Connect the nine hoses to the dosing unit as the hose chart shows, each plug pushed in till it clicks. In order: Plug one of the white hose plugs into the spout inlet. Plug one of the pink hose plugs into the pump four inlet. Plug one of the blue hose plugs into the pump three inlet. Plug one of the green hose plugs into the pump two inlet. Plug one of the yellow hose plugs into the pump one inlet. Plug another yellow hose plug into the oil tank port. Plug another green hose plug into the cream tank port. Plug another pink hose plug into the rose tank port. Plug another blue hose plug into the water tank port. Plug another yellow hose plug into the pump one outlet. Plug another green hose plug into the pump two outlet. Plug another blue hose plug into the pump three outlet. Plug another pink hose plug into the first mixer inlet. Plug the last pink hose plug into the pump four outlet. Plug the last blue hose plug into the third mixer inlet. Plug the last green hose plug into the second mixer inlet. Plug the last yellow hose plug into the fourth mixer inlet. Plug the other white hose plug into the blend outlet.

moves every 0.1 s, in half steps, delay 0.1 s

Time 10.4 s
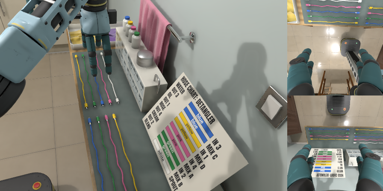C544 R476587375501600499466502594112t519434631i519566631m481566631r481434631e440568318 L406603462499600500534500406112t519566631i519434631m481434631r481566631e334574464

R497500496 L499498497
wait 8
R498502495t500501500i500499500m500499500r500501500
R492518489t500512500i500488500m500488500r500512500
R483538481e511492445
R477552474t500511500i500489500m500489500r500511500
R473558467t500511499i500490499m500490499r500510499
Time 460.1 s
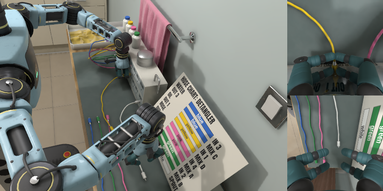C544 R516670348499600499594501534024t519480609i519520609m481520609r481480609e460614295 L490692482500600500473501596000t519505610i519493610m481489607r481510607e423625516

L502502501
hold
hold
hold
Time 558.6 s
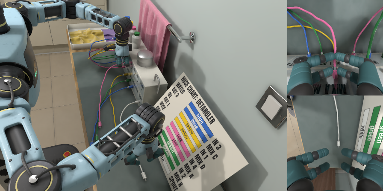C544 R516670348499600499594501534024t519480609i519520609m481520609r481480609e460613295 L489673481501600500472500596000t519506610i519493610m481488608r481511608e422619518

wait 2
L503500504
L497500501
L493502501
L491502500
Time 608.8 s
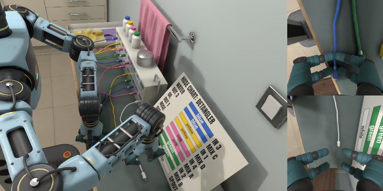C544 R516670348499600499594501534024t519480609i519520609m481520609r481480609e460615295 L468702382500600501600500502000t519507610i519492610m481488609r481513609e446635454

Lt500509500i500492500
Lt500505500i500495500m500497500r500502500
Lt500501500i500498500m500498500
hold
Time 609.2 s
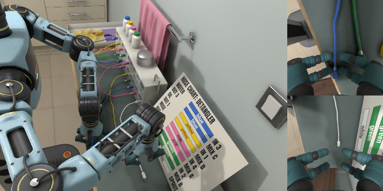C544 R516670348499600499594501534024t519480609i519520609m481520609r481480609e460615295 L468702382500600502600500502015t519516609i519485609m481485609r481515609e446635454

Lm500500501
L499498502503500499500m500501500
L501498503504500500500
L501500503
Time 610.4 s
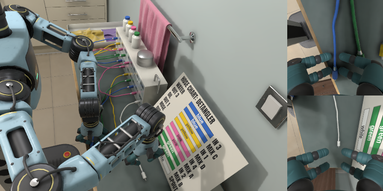C544 R516670348499600499594501534024t519480609i519520609m481520609r481480609e460615295 L468702383500600503600500502014t519515609i519485609m481485609r481516609e446635453

hold
Lm500499501
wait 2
Lt500495500i500505500m500504501r500495501
hold
Lt500495500i500505500m500505500r500495500
L499502502t500495500i500505500m500499500r500501500
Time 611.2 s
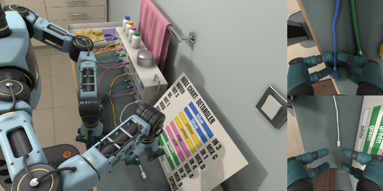C544 R516670348499600499594501534024t519480609i519520609m481520609r481480609e460615295 L468702383500600503600500502006t519511609i519489609m481486610r481513610e446635453

Lt500495500i500505500m500499499
Lt500495500i500505500
Lt500495500i500505500
Lt500496499i500504499
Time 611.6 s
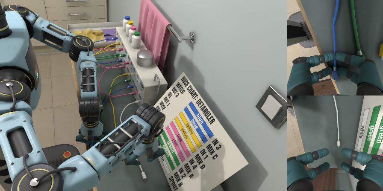C544 R516670348499600499594501534024t519480609i519520609m481520609r481480609e460615295 L468702383499600503600500502000t519507610i519492610m481486609r481513609e446635453

Lt500498498i500504497m500503499r500497499
Lt500496496i500506495m500505497r500495497
Lm500505498
hold
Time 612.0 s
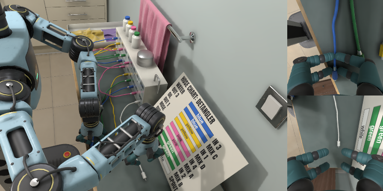C544 R516670348499600499594501534024t519480609i519520609m481520609r481480609e460615295 L468702383500600504600500502000t519507610i519492610m481487608r481513608e446635453

L497502501r500496498
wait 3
L499490502i500506496m500505498r500495498
L499482502t500494496i500508494m500506496r500493496
L498476504i500509494m500507496
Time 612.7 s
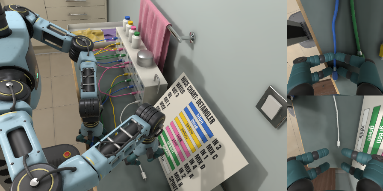C544 R516670348499600499594501534024t519480609i519520609m481520609r481480609e460615295 L468702383499600503600500502000t519507610i519492610m481487608r481512608e446635453

L497474505
L497474507
L498472508500498500500
L497472510500494500500
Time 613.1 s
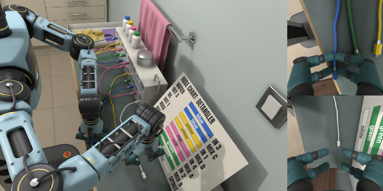C544 R516670348499600499594501534024t519480609i519520609m481520609r481480609e460615295 L468698383500600503600500502000t519506610i519492610m481487608r481512608e447633454

L497472512500492500500
L495472515498486499500
L495470520498482499500
L495470524498476499500
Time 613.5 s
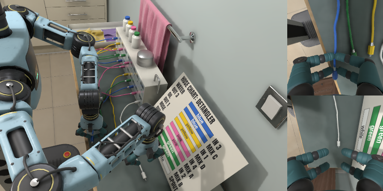C544 R516670348499600499594501534024t519480609i519520609m481520609r481480609e460615295 L468693385500600503600500507000t519506610i519492610m481487608r481512608e448632457

L496470527500472500500
L494468531499468502500
L494468535497464501500
L493466537498462499500
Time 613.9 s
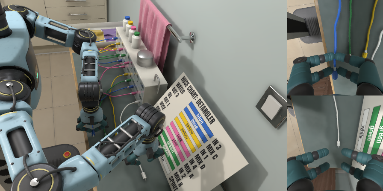C544 R516670348499600499594501534024t519480609i519520609m481520609r481480609e460615295 L468688389500600502597500522000t519506610i519492610m481487608r481512608e448631462

L494468541498460499500
L495468542500460500500
L497468543500460500500
L498466546500460500500
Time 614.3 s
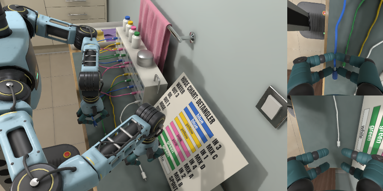C544 R516670348499600499594501534024t519480609i519520609m481520609r481480609e460615295 L467683396500600500590500544000t519506610i519492610m481487608r481512608e448630470

L498466546500458500500
L498466550500456500500
L500468551500456500500
L503468555500454500500e491488547
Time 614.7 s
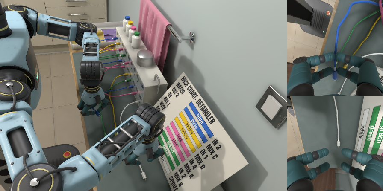C544 R516670348499600499594501534024t519480609i519520609m481520609r481480609e460615295 L467677404500600500576500565000t519506610i519492610m481487608r481512608e447629477

L504472557500454500500
L504476557500452500500
L504482557500454500500
L505488558500454500500
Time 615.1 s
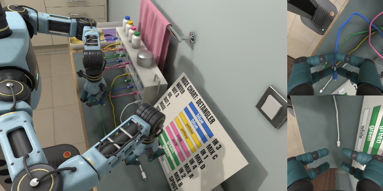C544 R516670348499600499594501534024t519480609i519520609m481520609r481480609e460616295 L468672414501600499555500583000t519506610i519492610m481487608r481512608e445628486

L507494559500454500500
L508496557500454500500e481488544
L511496556500454500500e481476544
L513496557502456501500
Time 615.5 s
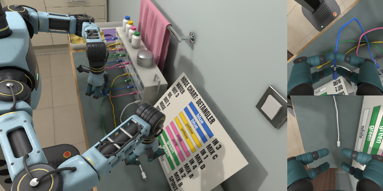C544 R516670348499600499594501534024t519480609i519520609m481520609r481480609e460616295 L469670423501600499530501595000t519506610i519492610m481487608r481512608e442628494

L514496558502458501500
L515498556502460501500
L516498554500464500500
L518498551500468500500
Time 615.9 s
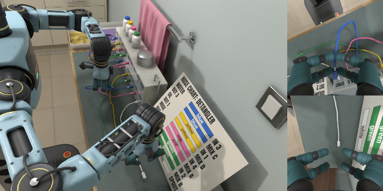C544 R516670348499600499594501534024t519480609i519520609m481520609r481480609e460615295 L472670433501600500505500600000t519506610i519493610m481487608r481512608e438625500

L521500550500472500500
L521504550500474500500
L523508553500476500500
L526512552500480500500
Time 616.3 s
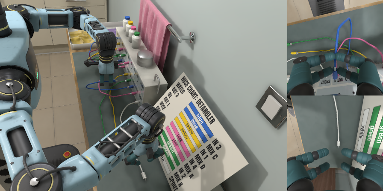C544 R516670348499600499594501534024t519480609i519520609m481520609r481480609e460615295 L476670442500600500487500599000t519506610i519493610m481487608r481512608e435625505

L529516551501482498500
L531514546501486498500
L531510537501490498500
L532506526
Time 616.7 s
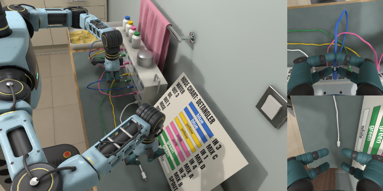C544 R516670348499600499594501534024t519480609i519520609m481520609r481480609e460615295 L481673450501600500476501597000t519506610i519493610m481487608r481512608e432626508

L531504519
L529502514500498500500e511490492
L527500513
L525500512
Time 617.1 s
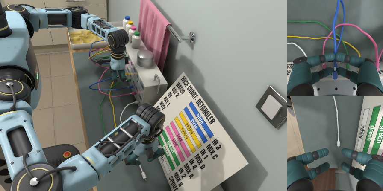C544 R516670348499600499594501534024t519480609i519520609m481520609r481480609e460615295 L486674454500600500473500596000t519506610i519493610m481487608r481512608e433626507

L522500510501500498500
L514500507
hold
hold
